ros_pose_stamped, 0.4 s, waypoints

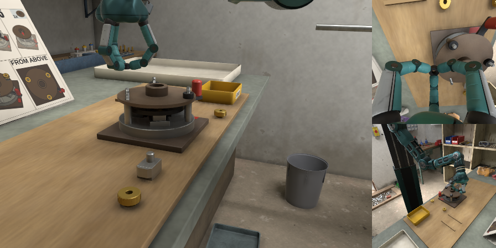R 508 261 126, -1 0 -100, -96 29 1, 16, tips 0 -16 135, 14 8 136, -13 8 136. Base. Camera 21 681 237, 58 -74 -34, -78 -62 2
pose: {position: {x: 0.5081, y: 0.2610, z: 0.1261}, orientation: {x: 0.597, y: -0.802, z: -0.003, w: 0.003}}
gripper: {position: 0.0155}
thumb: {thumb_x: 0.0000, thumb_y: -0.0165, thumb_z: 0.1354}
index: {index_x: 0.0143, index_y: 0.0083, index_z: 0.1360}
middle: {middle_x: -0.0131, middle_y: 0.0076, middle_z: 0.1359}
base: {forward: 0.0000, left: 0.0000, turn_left: 0.000}

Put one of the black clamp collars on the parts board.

pose: {position: {x: 0.5599, y: 0.2143, z: 0.0873}, orientation: {x: 0.649, y: -0.761, z: 0.000, w: 0.002}}
gripper: {position: 0.0011}
thumb: {thumb_x: 0.0000, thumb_y: -0.0118, thumb_z: 0.1325}
index: {index_x: 0.0057, index_y: 0.0030, index_z: 0.1304}
middle: {middle_x: -0.0055, middle_y: 0.0034, middle_z: 0.1305}
